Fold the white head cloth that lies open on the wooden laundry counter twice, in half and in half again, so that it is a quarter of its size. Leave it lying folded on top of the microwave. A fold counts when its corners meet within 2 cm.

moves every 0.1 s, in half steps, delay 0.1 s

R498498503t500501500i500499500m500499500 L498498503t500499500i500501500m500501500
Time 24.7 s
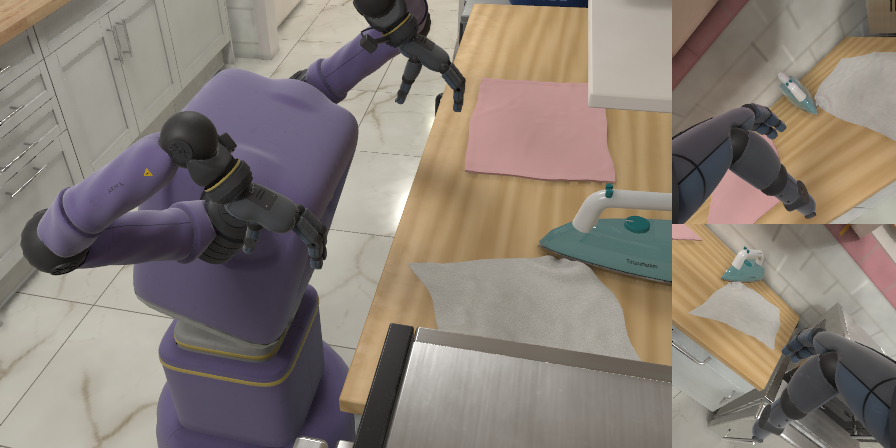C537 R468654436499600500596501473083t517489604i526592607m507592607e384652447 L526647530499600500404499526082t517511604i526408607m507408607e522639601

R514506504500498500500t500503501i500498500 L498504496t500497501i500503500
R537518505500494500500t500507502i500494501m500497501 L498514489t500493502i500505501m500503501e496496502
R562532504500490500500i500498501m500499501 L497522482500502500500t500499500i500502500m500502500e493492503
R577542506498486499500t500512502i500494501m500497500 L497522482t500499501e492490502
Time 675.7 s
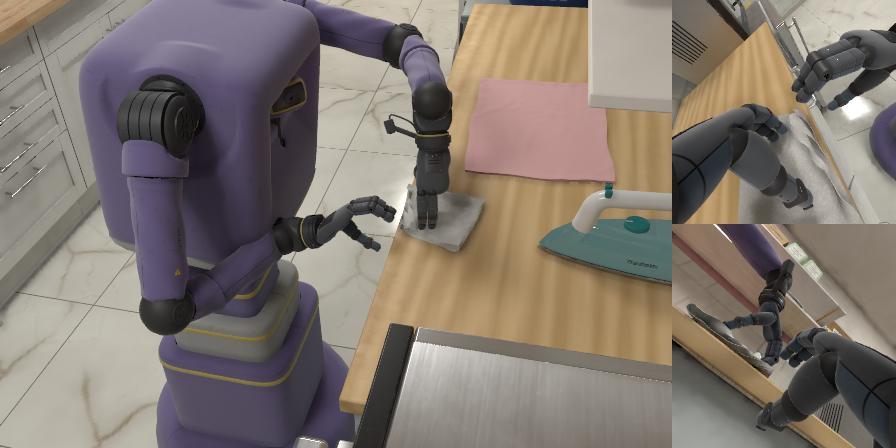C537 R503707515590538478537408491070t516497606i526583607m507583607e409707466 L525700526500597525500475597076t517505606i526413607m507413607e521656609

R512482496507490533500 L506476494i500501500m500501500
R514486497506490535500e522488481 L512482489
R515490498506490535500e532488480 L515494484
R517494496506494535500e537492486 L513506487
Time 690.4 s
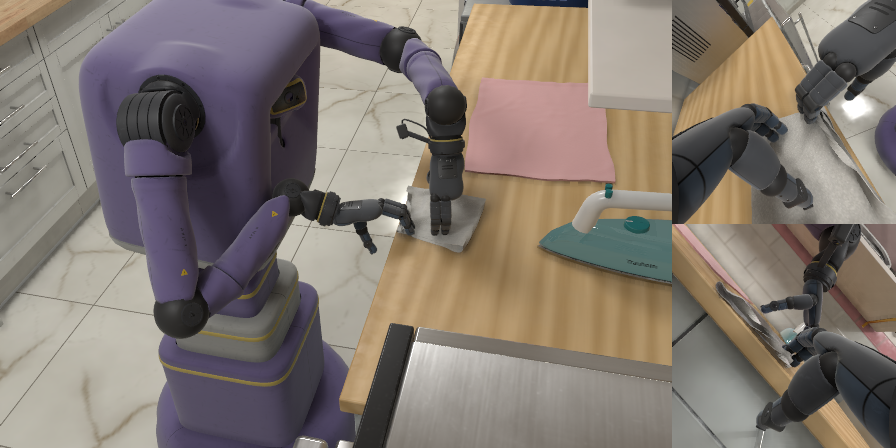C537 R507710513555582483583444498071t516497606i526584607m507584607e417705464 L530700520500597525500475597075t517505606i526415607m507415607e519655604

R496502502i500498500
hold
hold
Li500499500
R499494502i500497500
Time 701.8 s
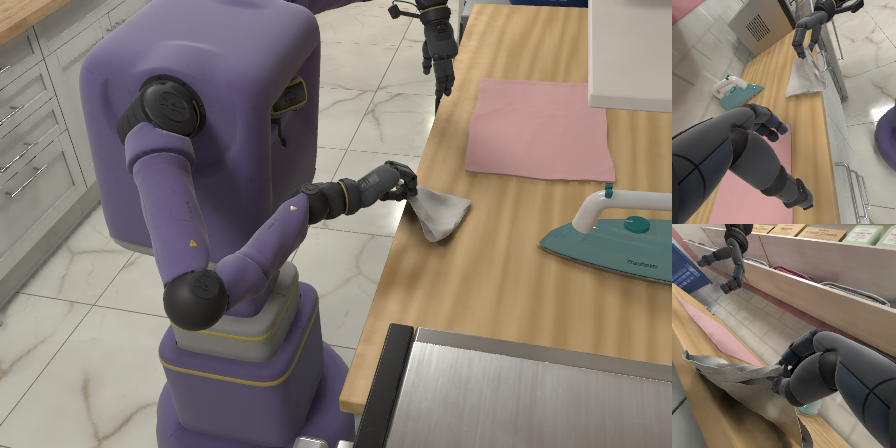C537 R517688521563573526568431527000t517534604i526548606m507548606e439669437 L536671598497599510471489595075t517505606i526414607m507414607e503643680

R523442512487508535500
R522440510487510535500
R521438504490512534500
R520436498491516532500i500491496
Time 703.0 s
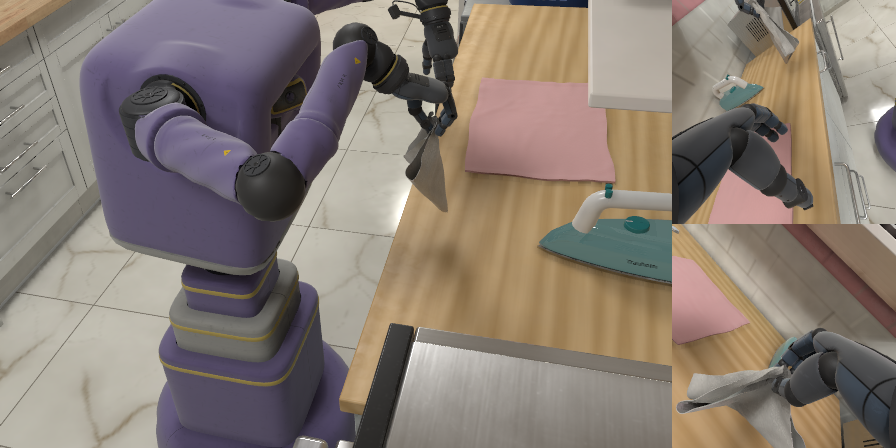C537 R527648509513599500599487494000t517534605i526547606m507547606e464627445 L536671598497599510471489595075t517505606i526414607m507414607e503644680

R500480488500508504500
hold
hold
hold
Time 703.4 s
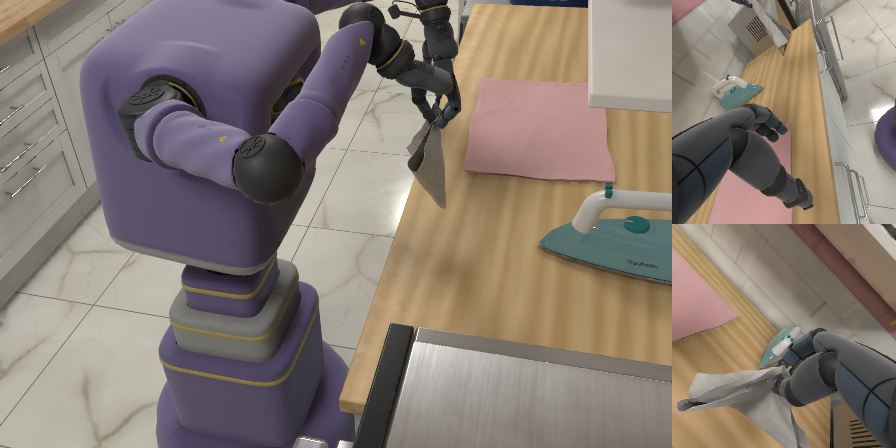C537 R528645506510600499599490488000t517534605i526547606m507547606e464625446 L536671598497599510471489595075t517505606i526414607m507414607e503644680

hold
hold
R497498498
hold
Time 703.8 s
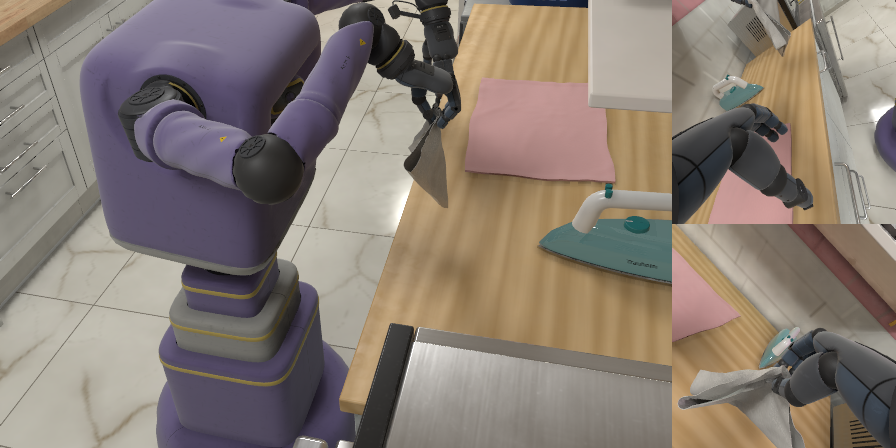C537 R528645506510599499599490488000t517534605i526547606m507547606e464625446 L536671598497599510471489595075t517505606i526414607m507414607e503644680

hold
hold
R498498499
hold
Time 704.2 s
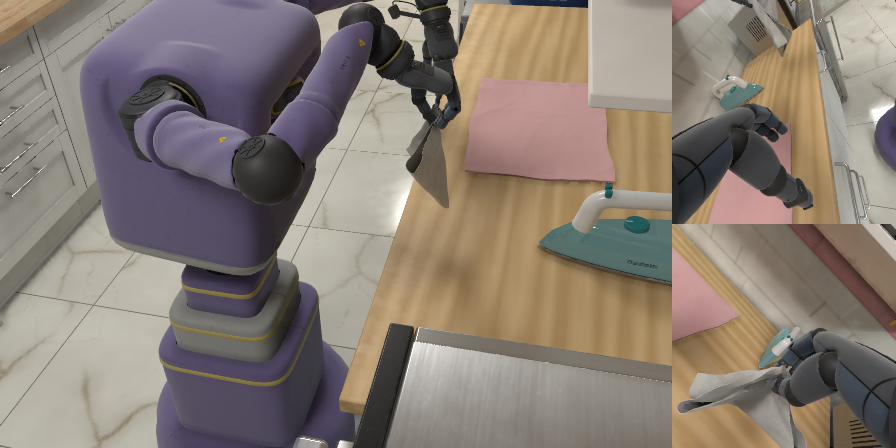C537 R528645506510599499599490488000t517534605i526547606m507547606e464625446 L536671598497599510471489595075t517505606i526414607m507414607e503644680

hold
hold
hold
hold
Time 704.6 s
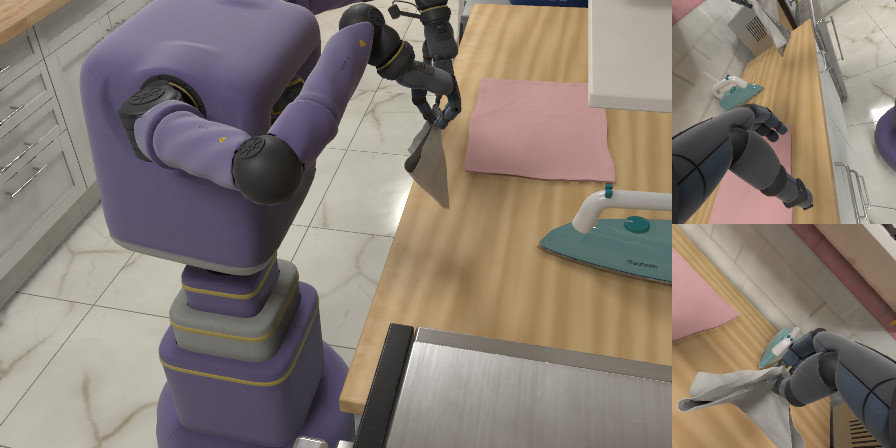C537 R528645506510599499599490488000t517534605i526547606m507547606e464625446 L536671598497599510471489595075t517505606i526414607m507414607e503644680

hold
hold
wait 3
R497492475500514500500
R500486448500528500500
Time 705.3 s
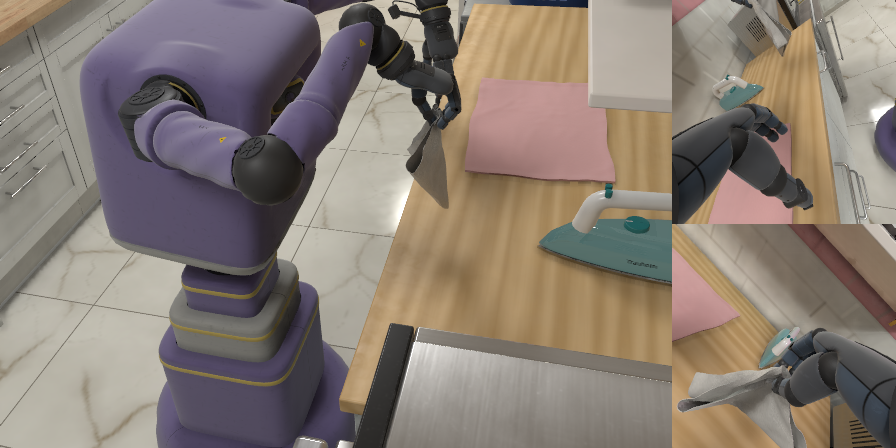C537 R528645506510599499599490487000t517534605i526547606m507547606e464625446 L536671598497599510471489595075t517505606i526414607m507414607e503644680

R500484433500534500500
R499484431498534499500
R501484432498536499500
R501484432500536500500
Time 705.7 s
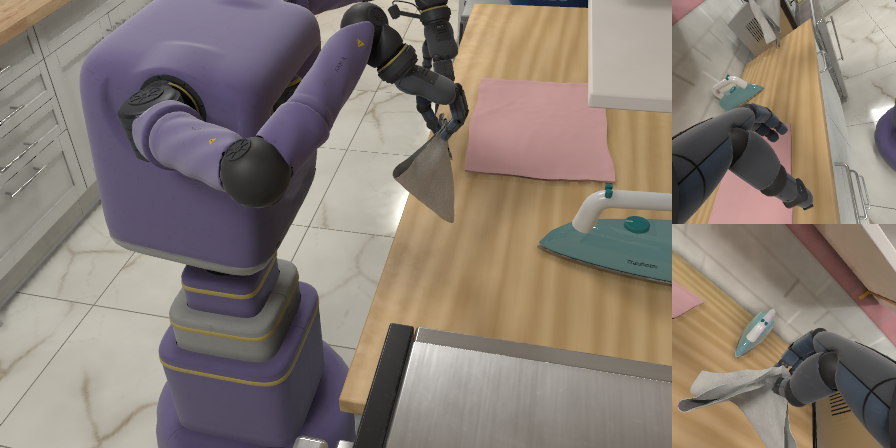C537 R528642489510599495591489459000t517534605i526547606m507547606e459624442 L536671598497599510471489595075t517505606i526414607m507414607e503644680

R501484432500536500500
R500484429498536499500
R502484426498536499500e487492491
R503486424498536499500e489488495
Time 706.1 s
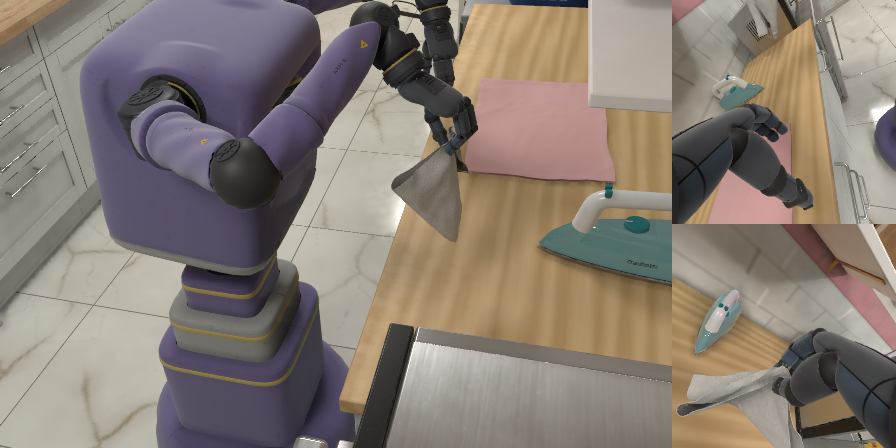C537 R529639473508599493576489436000t517534605i526547606m507547606e456623440 L536671598497599510471489595075t517505606i526414607m507414607e503644680

R503490421497536498500e484484492 Le502498497
R504492415495536497500e481482493
R505494411497534498500e489490495
R507494407497534498500
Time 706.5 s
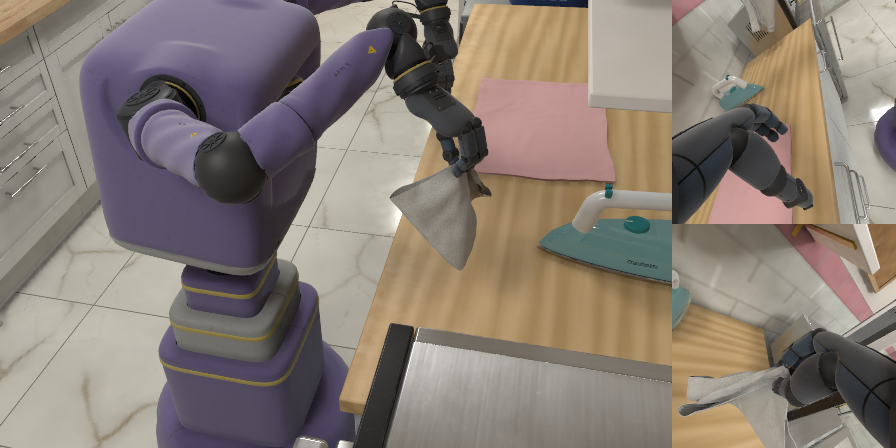C537 R531637454507599488556486419000t517534605i526547606m507547606e453619439 L536671598497599510471489595075t517505606i526414607m507414607e503644680

R505494406495534497500
R505496406495536497500
R507496407497536498500
R508496410497534498500
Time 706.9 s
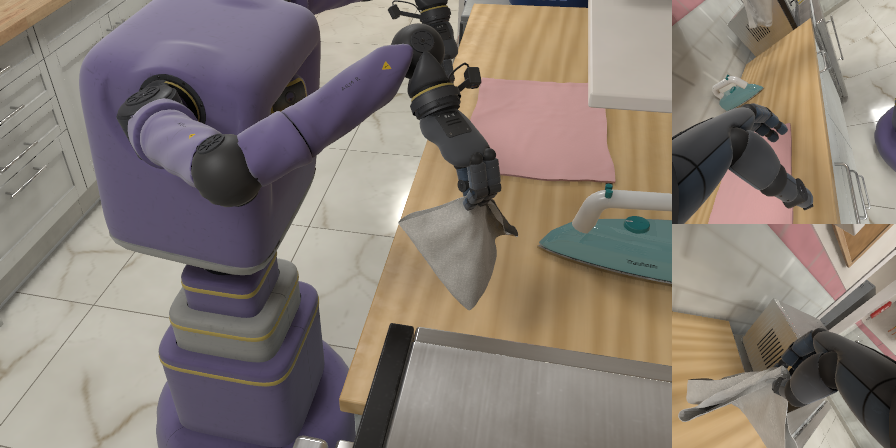C537 R532637433505599484533483407000t517534605i526547606m507547606e453620439 L536671598497599510471489595075t517505606i526414607m507414607e503643680

R504498415495530497500e512494510
R502500423494526498500
R501498435496520500500
R500500443497514498500
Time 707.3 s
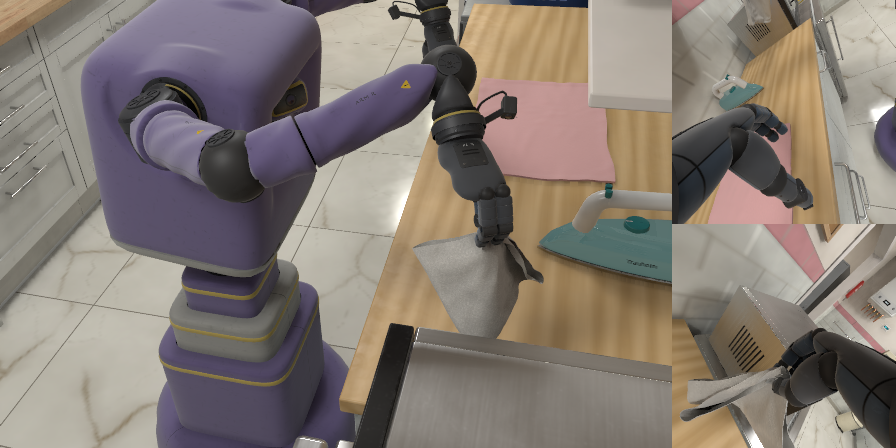C537 R533637418502598480515480403000t517534604i526547606m507547606e455620440 L536671598497599510471489595075t517505606i526414607m507414607e503644680

R498504444497512498500
R497504446498512499500
R498506447497512501500
R500506448496510500500
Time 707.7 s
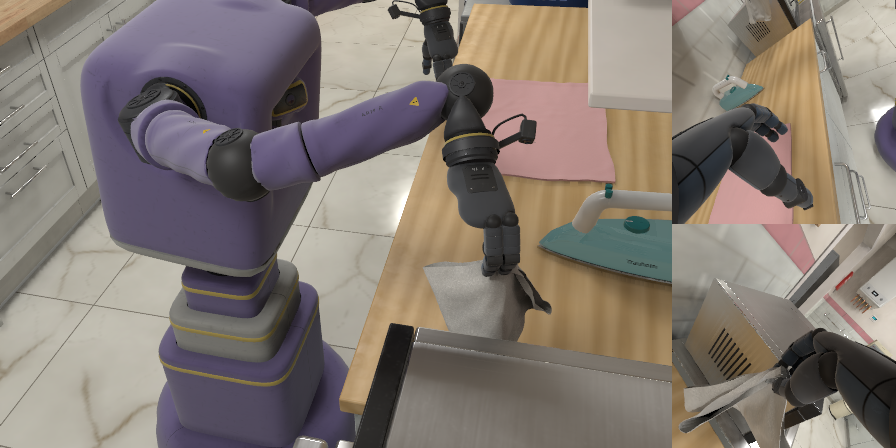C537 R533638405501598479505479402000t517534604i526547606m507547606e457620441 L536671598497599510471489595075t517505606i526414607m507414607e503644680

R501504446497510498500
R498504447498510499500
R497504453497510501500
R498504463496508500500
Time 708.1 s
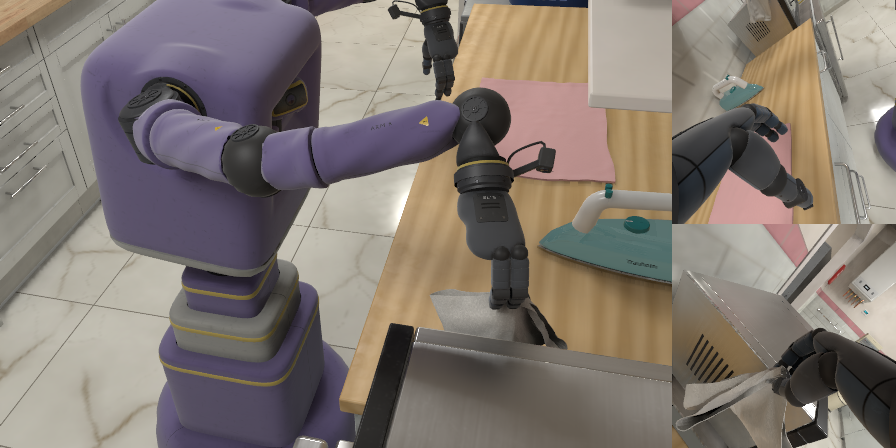C537 R534640393499597477498477403000t517534604i526547606m507547606e461621444 L536671598497599510471489595075t517505606i526414607m507414607e503644680

R498502480
R496498495
hold
hold
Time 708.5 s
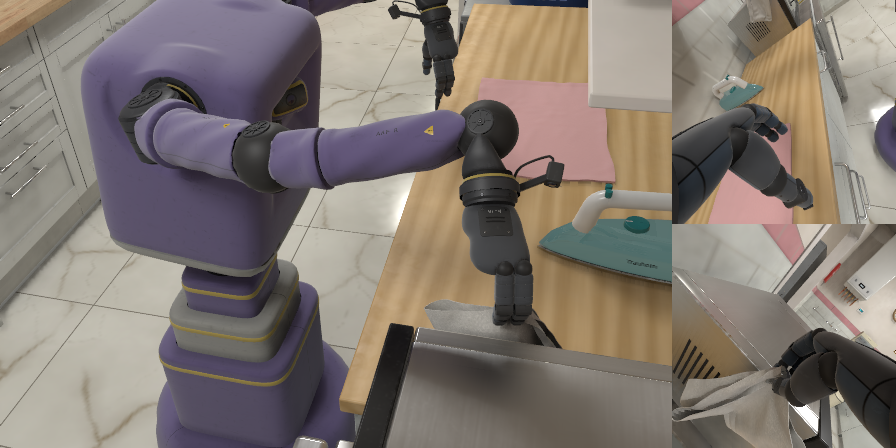C537 R534640389498597475495475403000t517534604i526547606m507547606e464621447 L536671598497599510471489595075t517505606i526414607m507414607e503644680

hold
hold
hold
R495498504
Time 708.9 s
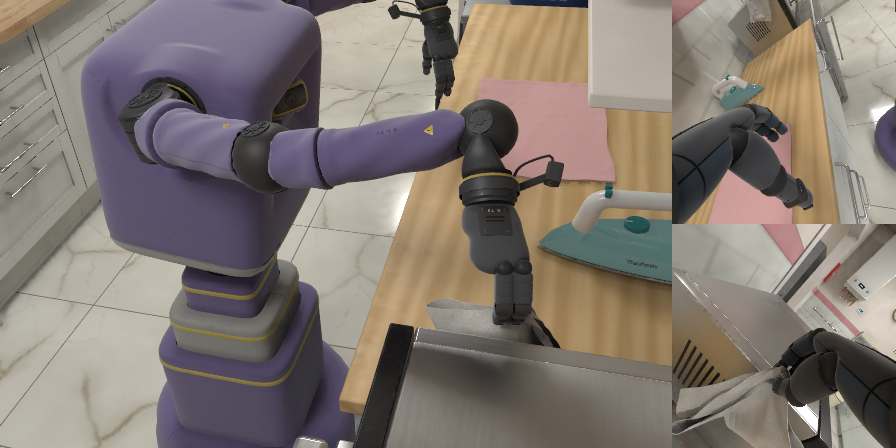C537 R534640389498597475495475403000t517534604i526547606m507547606e464621447 L536671598497599510471489595075t517505606i526414607m507414607e503644680

hold
hold
hold
hold
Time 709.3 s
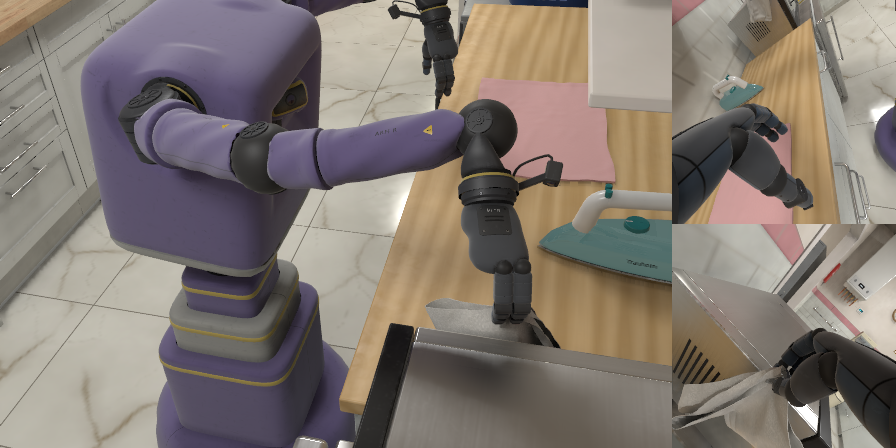C537 R534640389498597475495475403000t517534604i526547606m507547606e464621447 L536671598497599510471489595075t517505606i526414607m507414607e503644680

hold
hold
R496496502
hold
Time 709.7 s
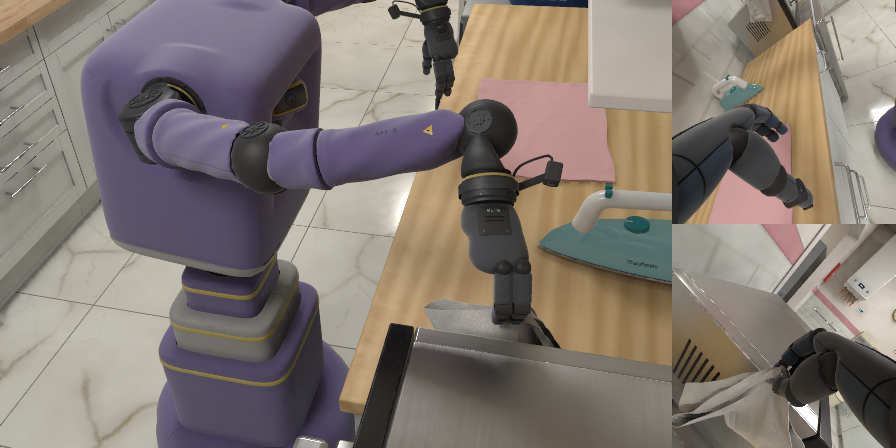C537 R534640389498597475495475403000t517534604i526547606m507547606e464621447 L536671598497599510471489595075t517505606i526414607m507414607e503644680

hold
hold
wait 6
R492500490498506499500
R487504480497512501500
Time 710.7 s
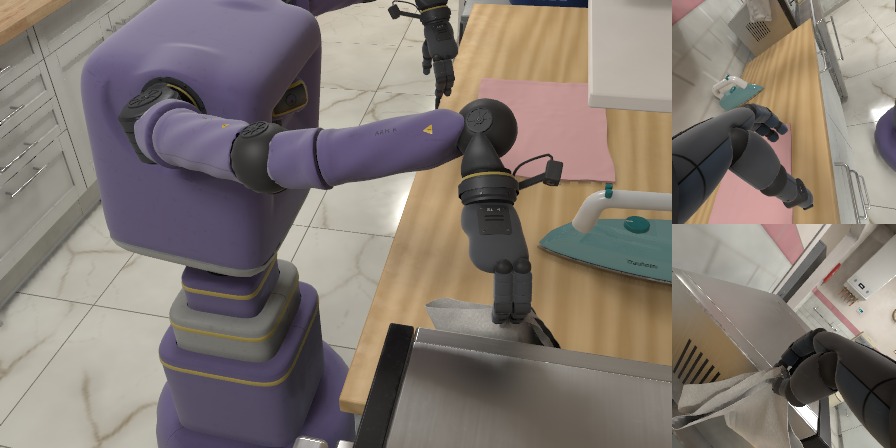C537 R534640389498597475495475403000t517534604i526547606m507547606e464621447 L536671598497599510471489595075t517505606i526414607m507414607e503644680

R486506477497512501500
R486504477496510500500
R485502479493508500500
R487502480494508501500
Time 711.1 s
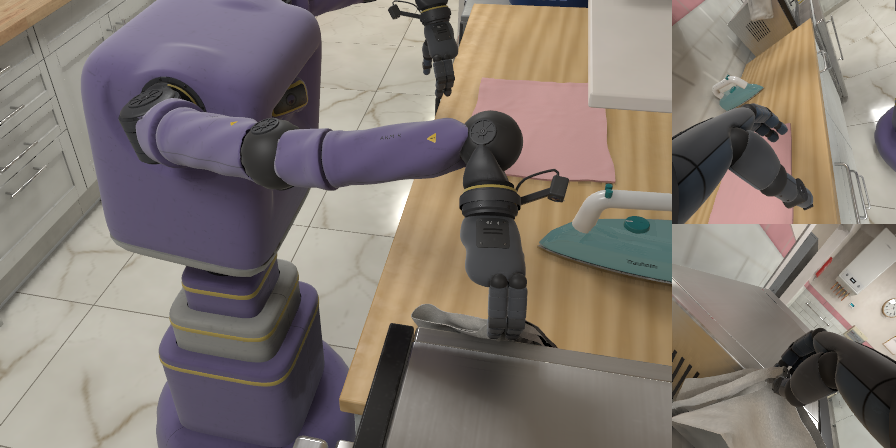C537 R531641384496596473487472405000t517534604i526547606m507547606e467622450 L536671598497599510471489595075t517505606i526414607m507414607e503644680

R487504480496506500500
R486504484496504500500
R488502490
R492500497
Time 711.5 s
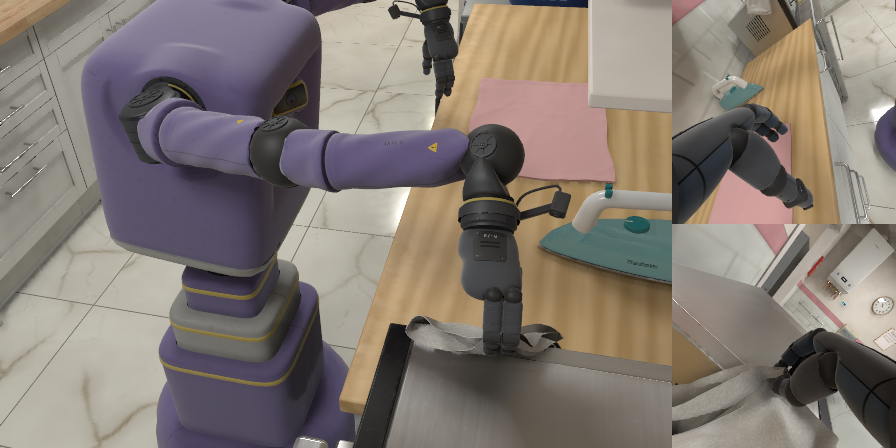C537 R529642379495595470483469406000t517534604i526547606m507547606e469622451 L536671598497599510471489595075t517505606i526414607m507414607e503644680

hold
hold
hold
hold
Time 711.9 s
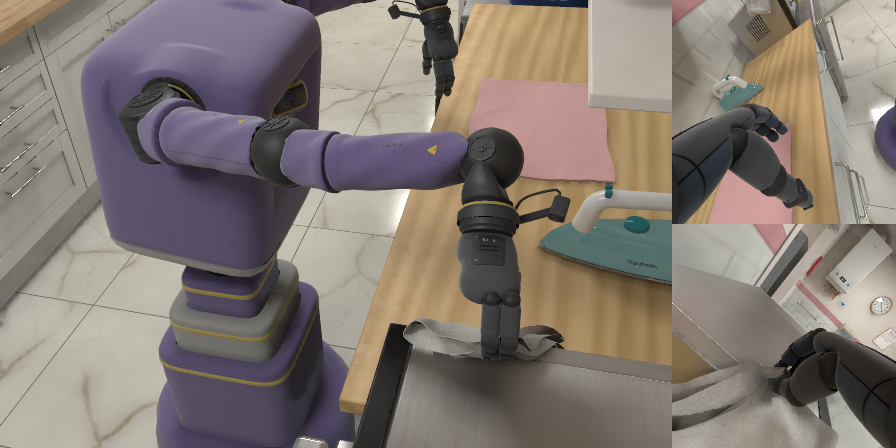C537 R529642379495595470483469406000t517534604i526547606m507547606e470622452 L536671598497599510471489595075t517505606i526414607m507414607e503644680

hold
R493498503
hold
R493498503
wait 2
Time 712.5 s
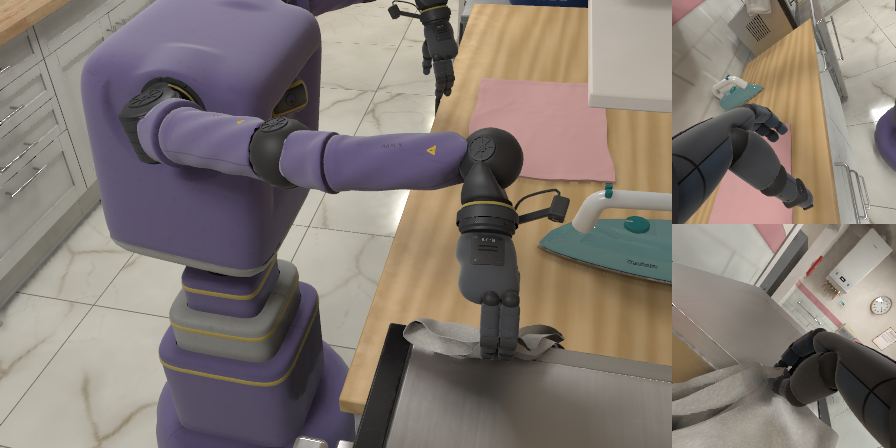C537 R529642379495595470483469406000t517534604i526547606m507547606e469622451 L536671598497599510471489595075t517505606i526414607m507414607e503644680

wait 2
R493500503
R493504503
R494506501
R496506502
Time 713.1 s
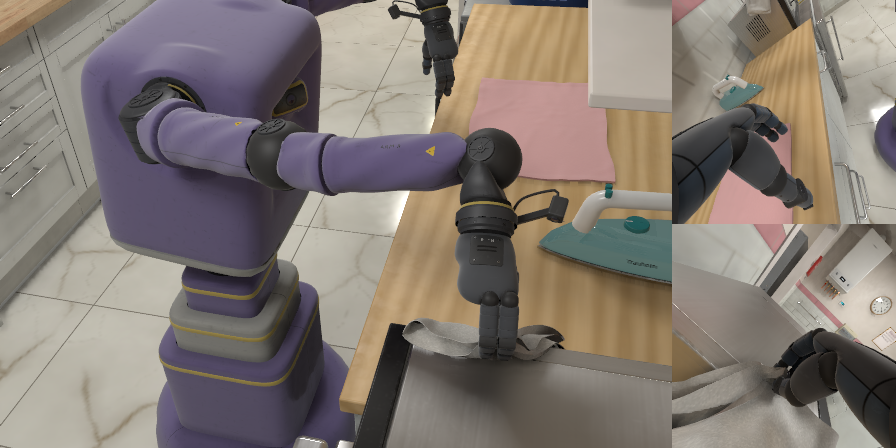C537 R529643379495595469483469406000t517534604i526547606m507547606e468623450 L536671598497599510471489595075t517505606i526414607m507414607e503644680

R496506502
R494508501
R494498501
hold
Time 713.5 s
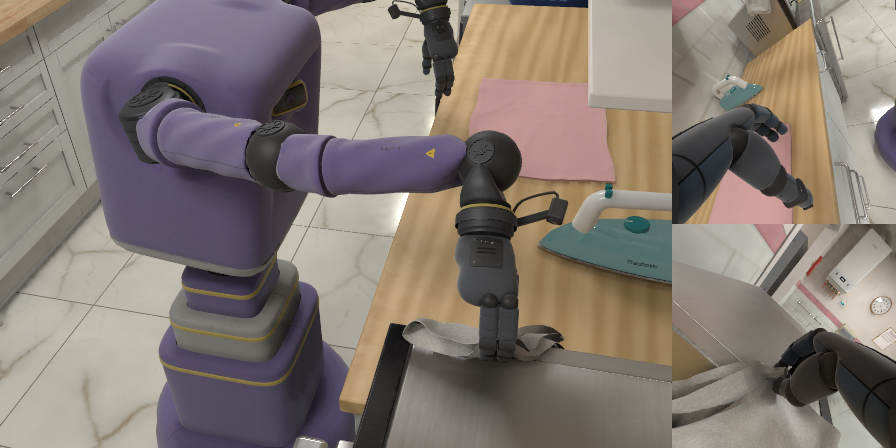C537 R529643379495595469483469407000t517534604i526547606m507547606e468623450 L536671598497599510471489595075t517505606i526414607m507414607e503644680

hold
hold
hold
hold
R496500502492500502500
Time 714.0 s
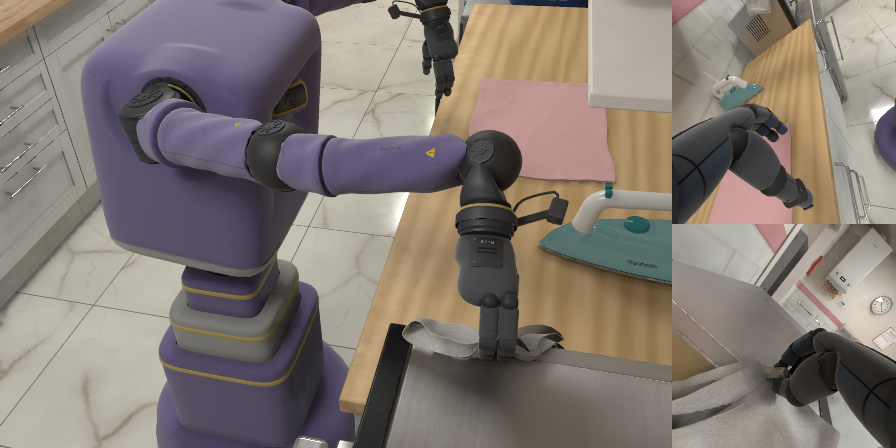C537 R529643379495595470483469406000t517534604i526547606m507547606e468623450 L536671598497599510471489595075t517505606i526414607m507414607e503644680

R495500504483500504500
R493502503481500504500
R494502501482500503500
hold
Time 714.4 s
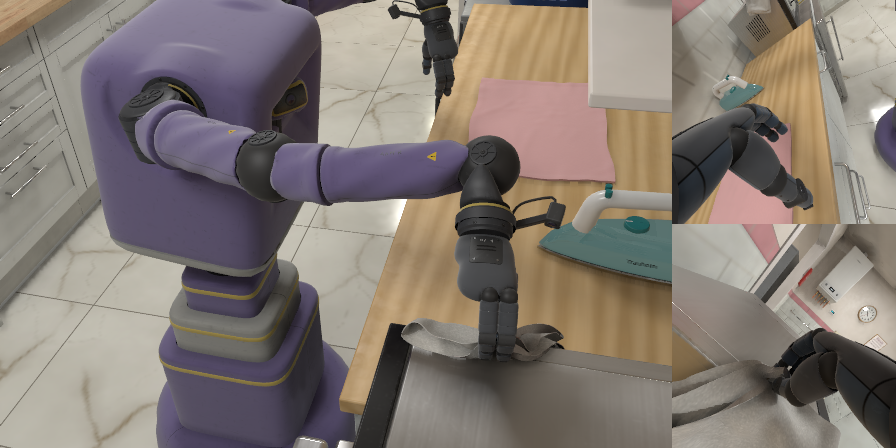C537 R529643379492591459484458411000t517534604i526547606m507547606e465625447 L536671598497599510471489595075t517505606i526414607m507414607e503644680

hold
R497502501
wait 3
R495500497497500501500
R494498491494498501500t501506497i500495497m500499499
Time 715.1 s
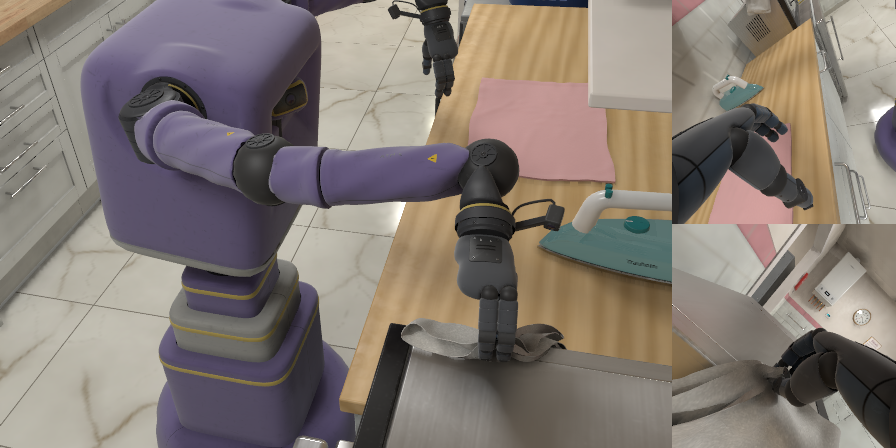C537 R529643379492589456484455412000t517534604i526547606m507547606e464625446 L536671598497599510471489595075t517505606i526414607m507414607e503644680

R493498488494498501500t500497500i500502500m500504500
R495496490494498501500t500492501i500507501m500507501
R495494490494498501500t500487502i500511501m500511501
R494494491494498501500i500508501m500508501
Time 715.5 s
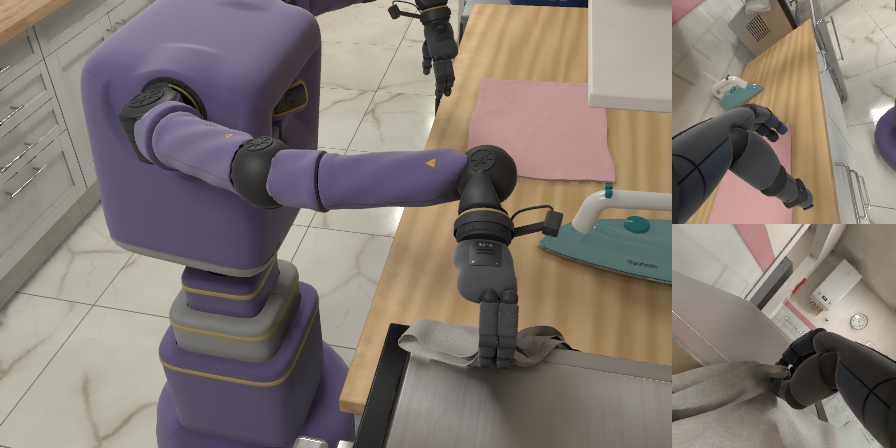C537 R528643376492587452486451414009t516529605i526554607m507554607e463626445 L536671598497599510471489595075t517505606i526414607m507414607e503644680

R492494490496496500500t501484501i500509500m500508500
R493496488496496500500t500487500i500504500m500504500
R494496487496498500500t500483500i500507500m500507500
R495498485494498501500i500504500m500504500
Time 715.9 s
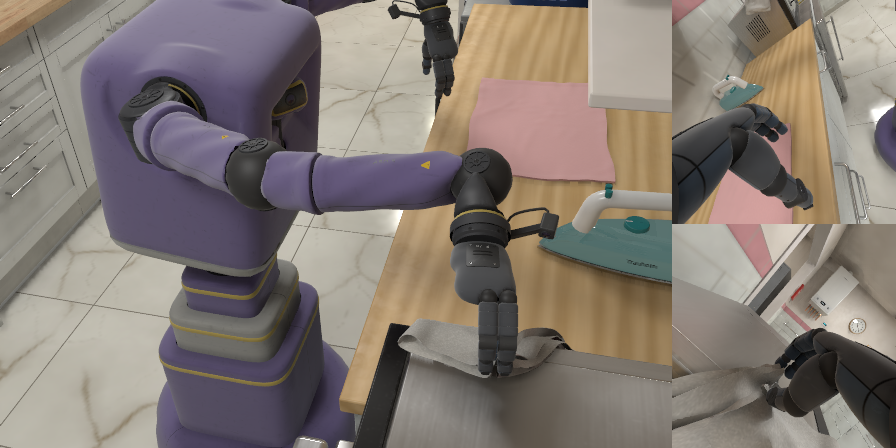C537 R528641374493586449488448415029t517517605i526562607m507562607e462626444 L536671598497599510471489595075t517505606i526414607m507414607e503644680

R494498484494498501500t500483499i500507500m500507500
R493500481494498501500
R493502481t500484498i500507500m500507500
R493502481494496501500t500485498i500508500m500508500
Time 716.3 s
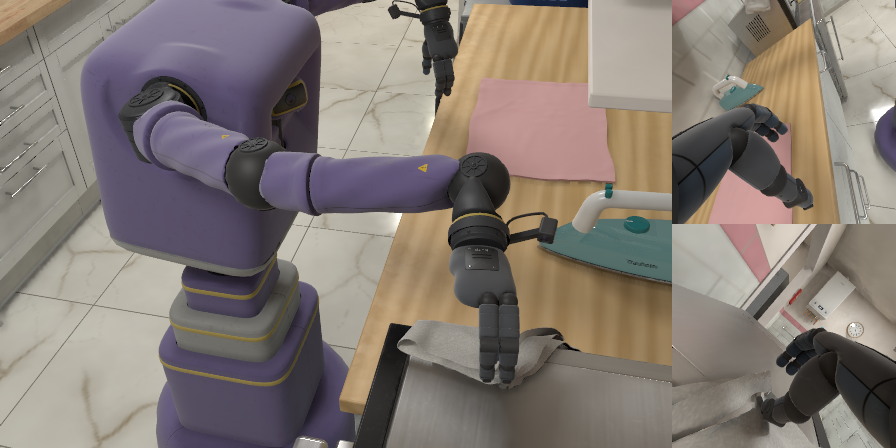C537 R527640371493584446489446417046t517507605i526568607m507568607e462626444 L536671598497599510471489595075t517505606i526414607m507414607e503644680

R493502481494496501500t499487499
R493504481494498501500t499491499
R494506487t499495500
Rt499498500
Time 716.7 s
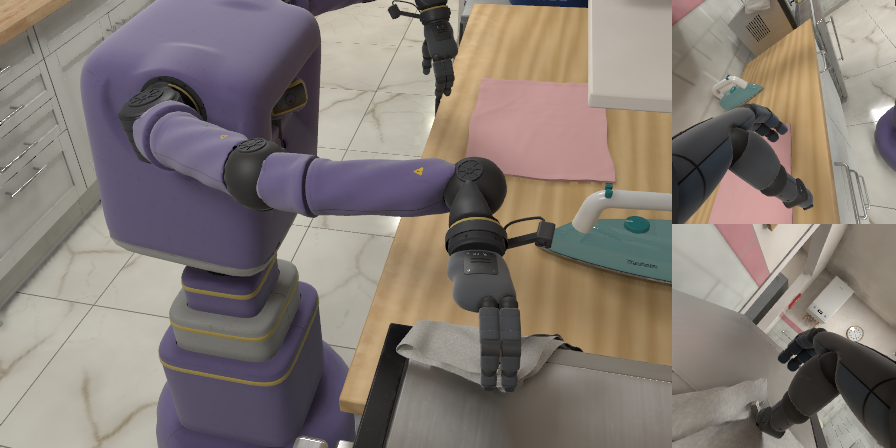C537 R527638368494582444491443418062t517497604i526575607m507575607e461626443 L536671598497599510471489595075t517505606i526414607m507414607e503644680

Rt499500500
Rt499500500
Rt499501500
Rt499502500
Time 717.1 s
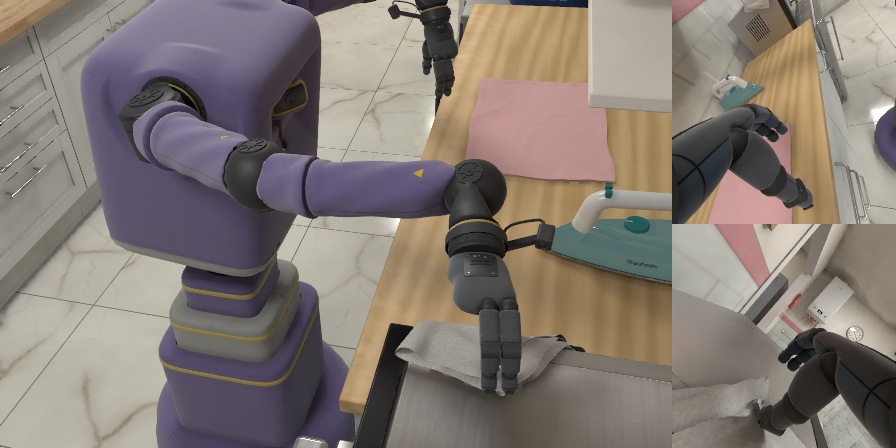C537 R527639367494582444491443418059t517500604i526575607m507575607e461626443 L536671598497599510471489595075t517505606i526414607m507414607e503644680

Rt500502500
Rt500502500
Rt500501500
hold
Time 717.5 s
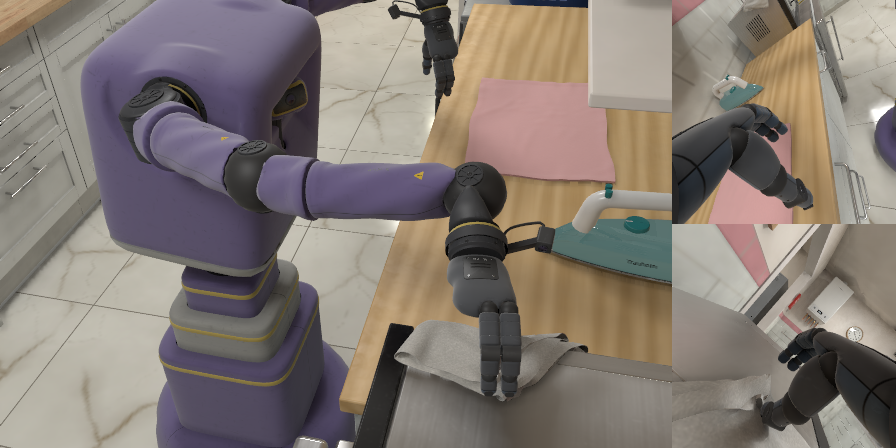C537 R527639367494582443492443418055t517505604i526575607m507575607e461626443 L536671598497599510471489595075t517505606i526414607m507414607e503644680

Rt500500499
Rt501500500
Rt500500501
Rt500500501
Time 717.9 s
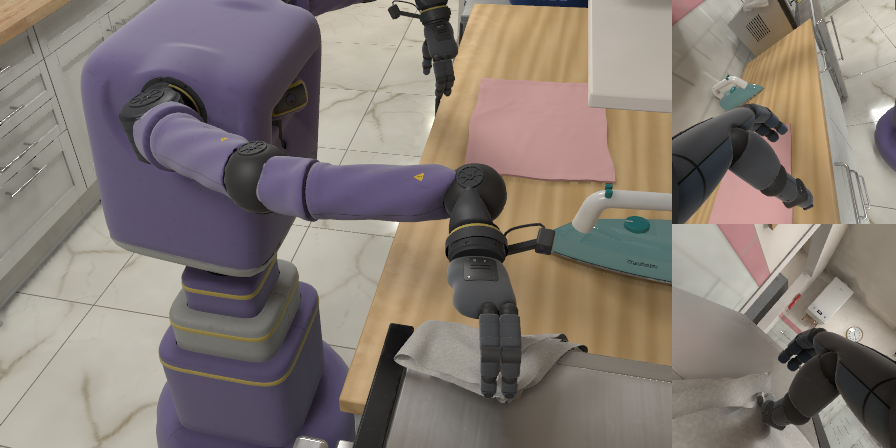C537 R526639367494582443492443418053t517507604i526575607m507575607e461626443 L536671598497599510471489595075t517505606i526414607m507414607e503644680

hold
Rt500500499
Rt500499500
R496500500
R493498496498498499500
R492498490497496501500
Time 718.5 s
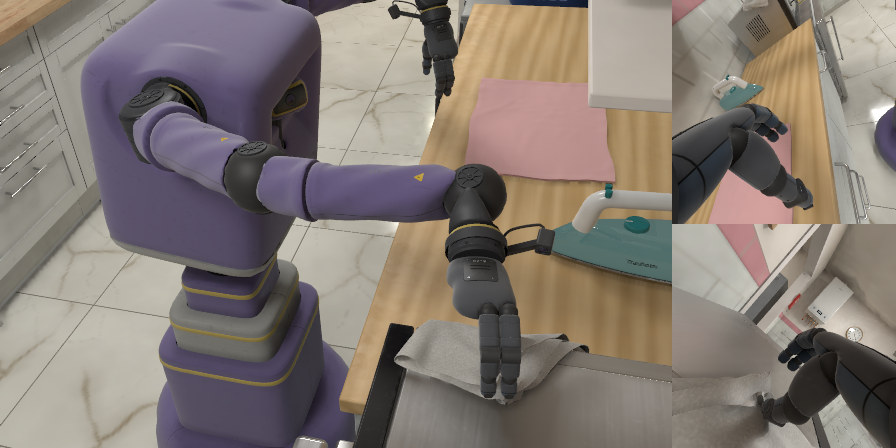C537 R526639367494582443492443419052t517508605i526575607m507575607e461627443 L536671598497599510471489595075t517505606i526414607m507414607e503644680

R492498483497496501500
R491496480497494501500t500498501
R491496480496492500500
R488496478496492500500
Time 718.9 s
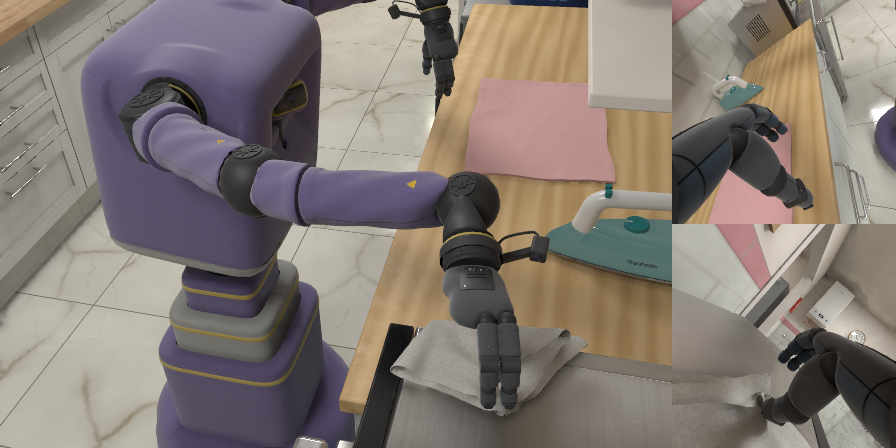C537 R525639363496581441495441419053t517507605i526575607m507575607e460627442 L536671598497599510471489595075t517505606i526414607m507414607e503644680

R487496475496494500500t499498500
R488498474496492500500
R489498472493492500500t499498500
R488498471493492500500
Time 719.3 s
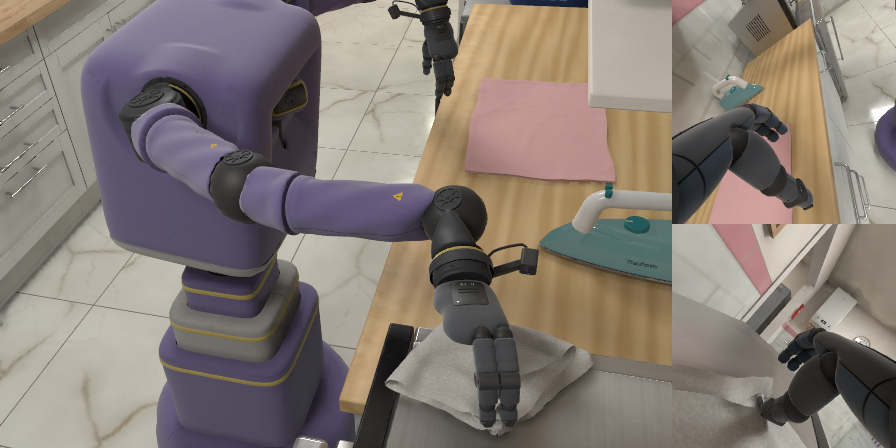C537 R524639357499579439500439421054t517506606i526575607m507575607e457627440 L536671598497599510471489595075t517505606i526414607m507414607e503644680

R488498471496490500500t500497500
R487498473496490500500
R487498473494492498500
R488498471494492498500
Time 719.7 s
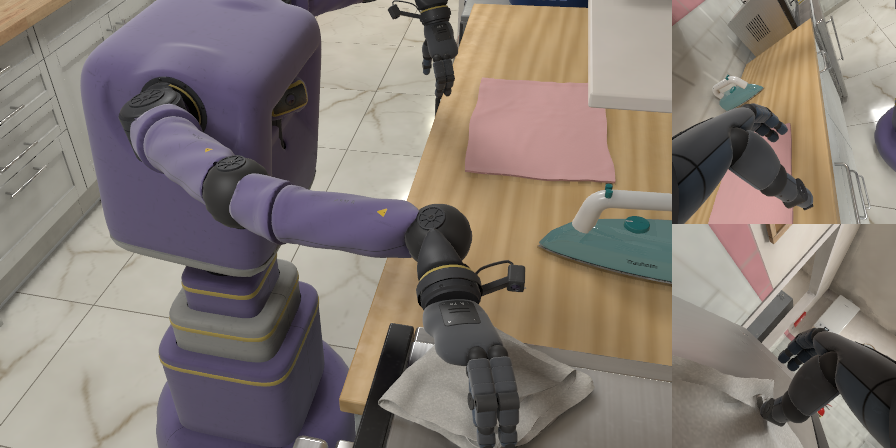C537 R522638351503577436505436424054t517505606i526575607m507575607e455628438 L536671598497599510471489595075t517505606i526414607m507414607e503644680

R488498471494492498500
R487498473494492498500
R488498474496492500500
R487500475496492500500
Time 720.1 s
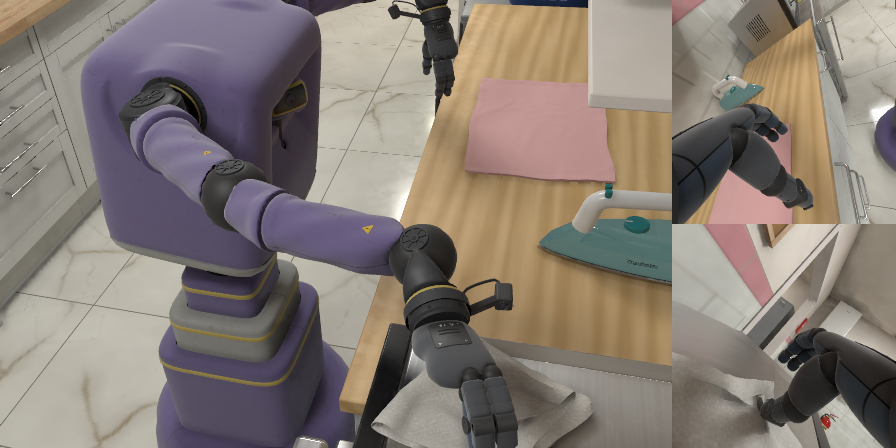C537 R520638343508574433510433427055t517505606i526575607m507575607e455629438 L536671598497599510471489595075t517505606i526414607m507414607e503644680

R491500480496492500500
R490500482496494500500t500497500
R492500486496494500500
R492500490
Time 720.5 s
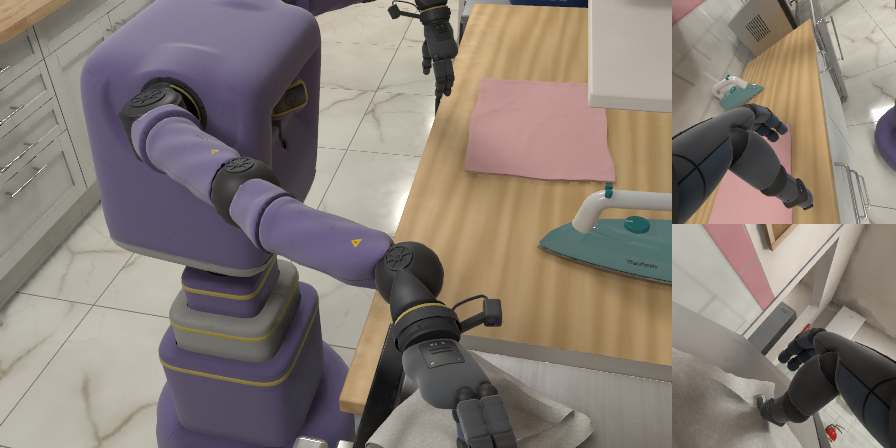C537 R519638339512572432513431429054t517505606i526575607m507575607e458630440 L536671598497599510471489595075t517505606i526414607m507414607e503644680

R490502494498498499500e508504505 Le500500496
R492502497498498499500e499500502
Re497498501
Rt499497499
